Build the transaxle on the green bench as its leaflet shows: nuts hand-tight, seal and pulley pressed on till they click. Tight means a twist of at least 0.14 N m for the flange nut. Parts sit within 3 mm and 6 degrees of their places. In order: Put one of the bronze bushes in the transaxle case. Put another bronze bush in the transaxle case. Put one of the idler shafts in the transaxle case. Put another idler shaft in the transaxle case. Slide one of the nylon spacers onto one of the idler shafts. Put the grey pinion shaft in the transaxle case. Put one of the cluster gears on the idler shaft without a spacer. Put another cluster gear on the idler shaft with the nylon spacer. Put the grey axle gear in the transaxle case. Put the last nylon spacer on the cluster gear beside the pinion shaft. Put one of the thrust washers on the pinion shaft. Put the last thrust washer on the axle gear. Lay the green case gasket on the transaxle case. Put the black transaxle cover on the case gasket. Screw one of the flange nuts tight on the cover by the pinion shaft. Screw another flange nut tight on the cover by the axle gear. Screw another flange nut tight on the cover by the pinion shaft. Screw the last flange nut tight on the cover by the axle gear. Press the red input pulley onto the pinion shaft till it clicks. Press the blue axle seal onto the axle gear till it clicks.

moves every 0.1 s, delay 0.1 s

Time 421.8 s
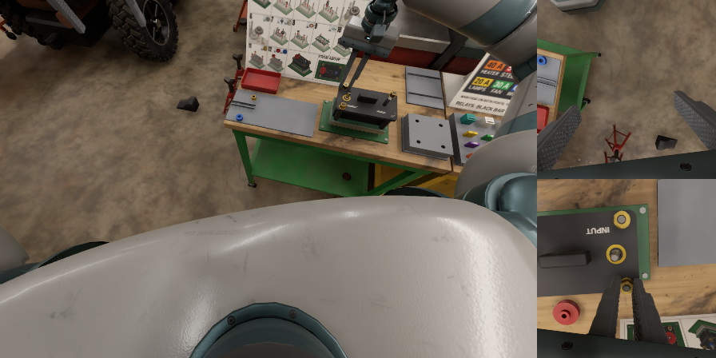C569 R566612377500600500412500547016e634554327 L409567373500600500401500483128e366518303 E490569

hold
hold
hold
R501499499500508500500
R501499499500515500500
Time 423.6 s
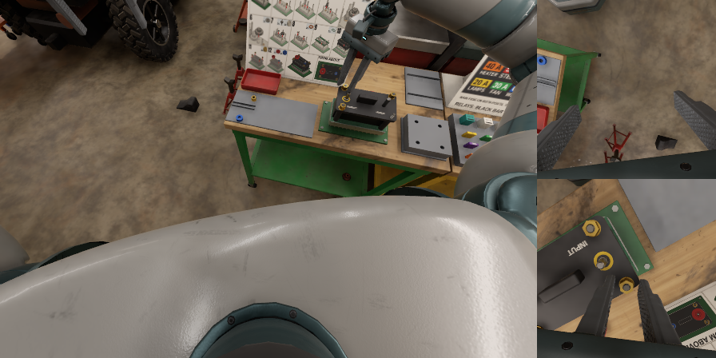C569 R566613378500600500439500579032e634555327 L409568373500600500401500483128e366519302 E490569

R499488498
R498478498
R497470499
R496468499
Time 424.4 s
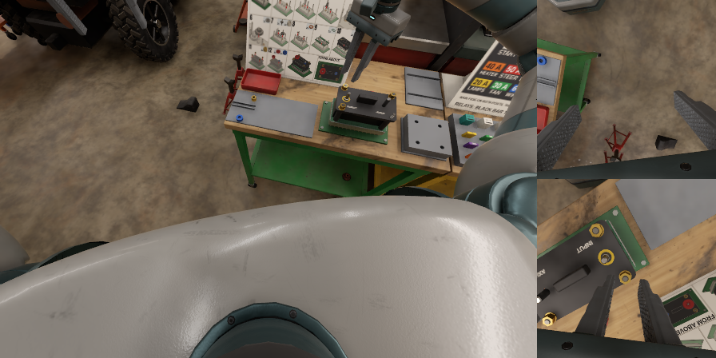C569 R565602377500600500439500580032e633551328 L409568373500600500401500483128e366519302 E490569

hold
R494499499500492500500
R489500500500485500500
R484500501500478500500
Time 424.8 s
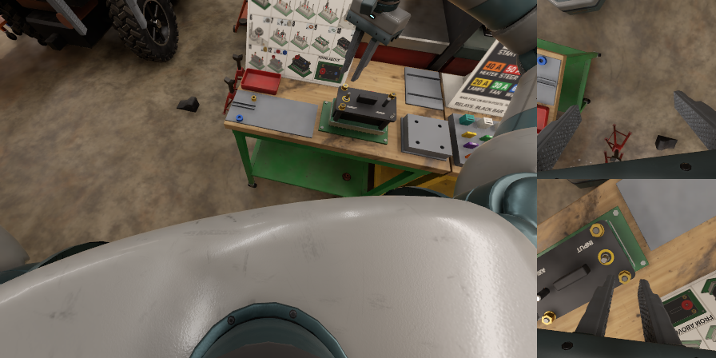C569 R564602377500600500437500577032e632551329 L409568373500600500401500483128e366519302 E490569

R483500501500476500500
R483500501500475500500
R482500500500476500500
R482500501500476500500e487499511
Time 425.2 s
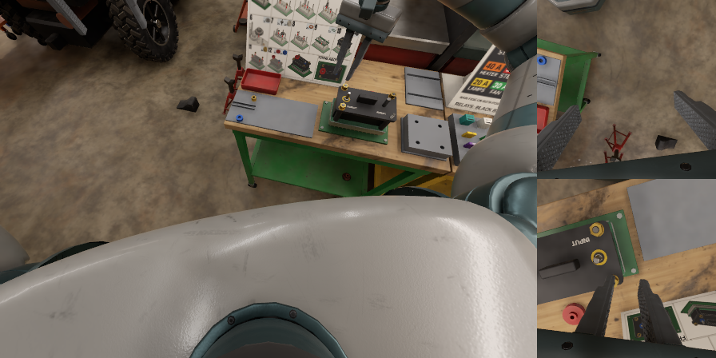C569 R559602378500600500418500558032e629551332 L409568373500600500401500483128e366519302 E490569

R482499501500476500500
R483499502500475500500
R483499501500475500500
R482499501501475500500
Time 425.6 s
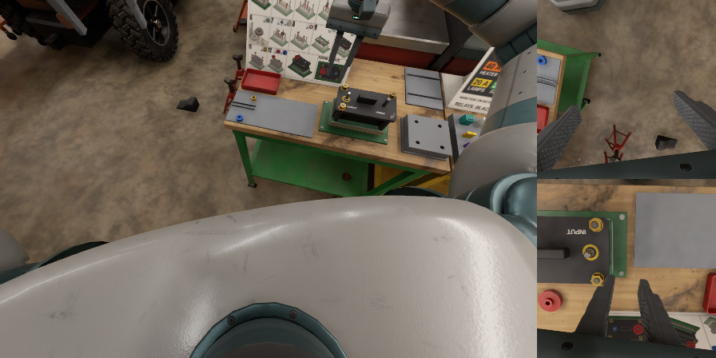C569 R552603379500600500405500530032e624551336 L409568373500600500401500483128e366519302 E490569

R482499501501476500500
R482499501501476500500
R483499501500476500500
R483499501500476500500
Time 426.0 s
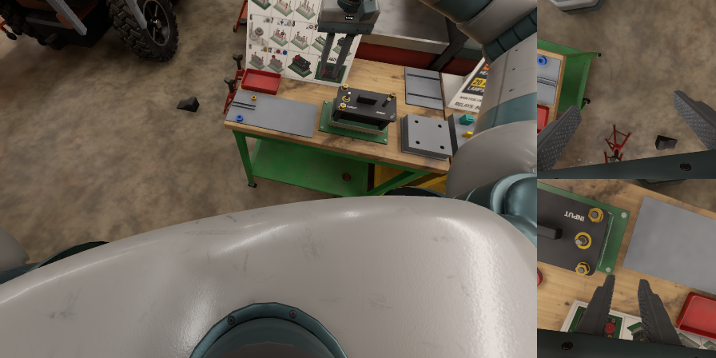C569 R547603380500600500400500503032e620551339 L409568373500600500401500483128e366519302 E490569

R483499501500476500500
R482499500500475500500
R483500500500475500500
R482500500500475500500
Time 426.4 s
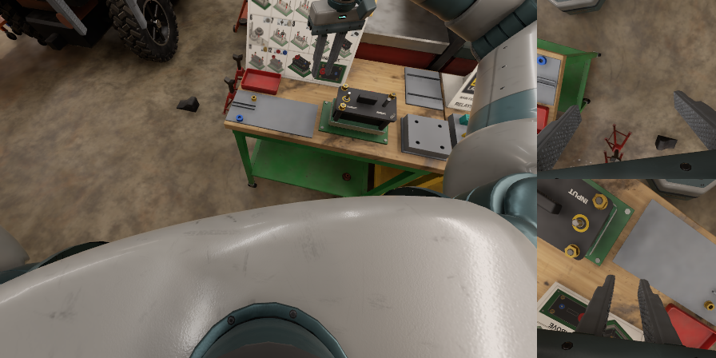C569 R542603380500600500402500478032e616551341 L409568373500600500401500483128e366519302 E490569

R483500501500476500500e485498509
R483500501500476501500
R483500501500476501500
R483500501500476500500
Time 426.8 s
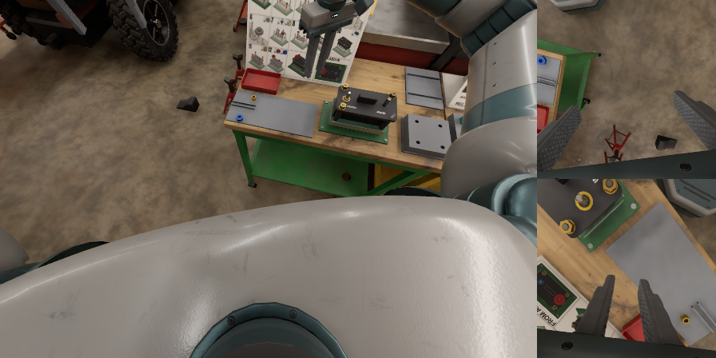C569 R536602381500600500412500452032e612551344 L409567373500600500401500483128e366519302 E490569

R482500500500476500500
R483500501501476500500
R483500501501475500500
R483500501500475500500
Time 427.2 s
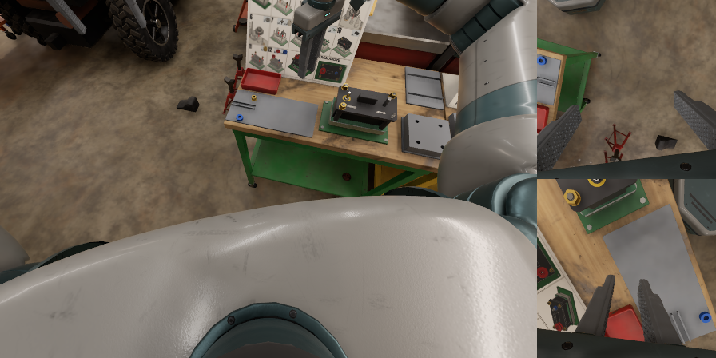C569 R530603381500600500428500430032e607551347 L409567373500600500401500483128e366519302 E490569

R482500500500475500500
R482499500500476500500
R483500500500476500500
R482501501500476500500
